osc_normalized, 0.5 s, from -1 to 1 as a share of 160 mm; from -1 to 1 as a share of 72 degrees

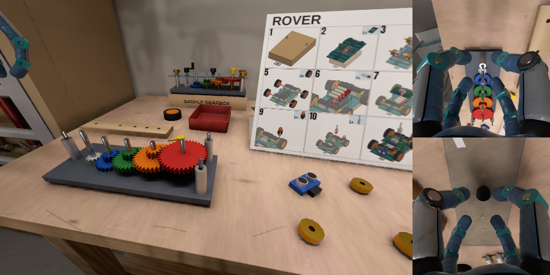R 380 -741 66, 0 0 -100, 16 -99 0, 40, tips 0 -27 123, 27 0 123, 0 26 124, -27 0 124. L 426 284 172, 0 0 -100, 86 51 0, 36, tips 0 25 123, 24 0 123, 0 -25 123, -25 0 123. Base. Head -5 31. Camera 167 -8 200, 85 -8 -52, -9 -100 0

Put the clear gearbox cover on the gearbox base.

[0.013, -0.023, -0.153, 0.000, 0.000, 0.000, 0.37, 0.000, 0.000, 0.000, 0.000, 0.000, 0.000, 0.000, 0.000, 0.000, 0.000, 0.000, 0.000, 0.000, 0.000, 0.000, 0.000, 0.000, 0.000, 0.43, 0.000, 0.000, 0.000, 0.000, 0.000, 0.000, 0.000, 0.000, 0.000, 0.000, 0.000, 0.000, 0.000, 0.000, 0.000, 0.000, 0.000]
